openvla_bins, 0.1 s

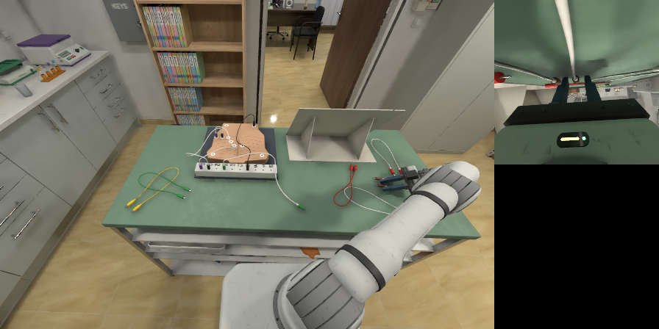R 590 89 829, -81 27 53, -18 73 -66, 30. Base. Head 0 48. Camera 690, 0 -67 -74

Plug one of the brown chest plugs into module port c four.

128 128 128 128 128 128 1 128 128 128 128 128
